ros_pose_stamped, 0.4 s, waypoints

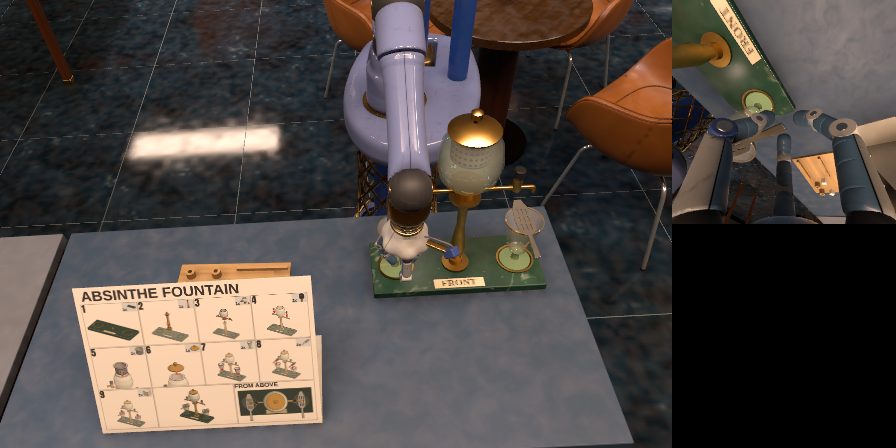R 541 67 154, -18 -4 -98, 65 -75 -9, 25, tips 0 -21 147, 18 10 146, -18 10 146. Base. Camera 1267 106 1065, -66 -15 -74, -17 98 -5
pose: {position: {x: 0.5412, y: 0.0668, z: 0.1543}, orientation: {x: -0.932, y: -0.351, z: 0.091, w: 0.015}}
gripper: {position: 0.0251}
thumb: {thumb_x: 0.0000, thumb_y: -0.0205, thumb_z: 0.1470}
index: {index_x: 0.0178, index_y: 0.0104, index_z: 0.1462}
middle: {middle_x: -0.0177, middle_y: 0.0103, middle_z: 0.1462}
base: {forward: 0.0000, left: 0.0000, turn_left: 0.000}

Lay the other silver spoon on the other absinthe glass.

pose: {position: {x: 0.5414, y: 0.0669, z: 0.1542}, orientation: {x: -0.932, y: -0.351, z: 0.090, w: 0.015}}
gripper: {position: 0.0113}
thumb: {thumb_x: 0.0000, thumb_y: -0.0129, thumb_z: 0.1460}
index: {index_x: 0.0119, index_y: 0.0070, index_z: 0.1460}
middle: {middle_x: -0.0115, middle_y: 0.0068, middle_z: 0.1461}
base: {forward: 0.0007, left: 0.0006, turn_left: 0.000}
